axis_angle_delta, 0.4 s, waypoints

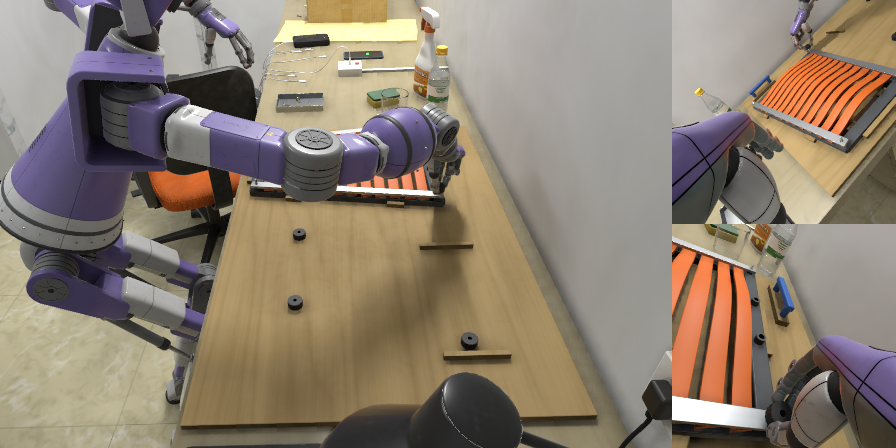R 672 -186 835, 0 1 -100, 75 66 1, 18, tips 15 29 124, 24 61 125, 7 63 125, -10 43 56. L 297 362 984, 0 1 -100, -83 56 0, 96, tips 15 12 123, 21 -106 124, 4 -106 125, -13 -107 122. Base. Camera 167 -1054 1479, 23 76 -61, 95 -31 -3

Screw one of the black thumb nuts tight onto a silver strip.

right position: 0.0 0.0 -0.6; rotation: -0.31 0.10 -0.94 0.8; gripper: 0.3; thumb: 0.1 2.1 -0.6; index: -0.2 -0.9 -0.3; middle: -0.1 -1.1 -0.5; ring: 0.0 0.0 0.0
left position: 0.0 0.0 0.0
base: 0.0 0.0 0.0
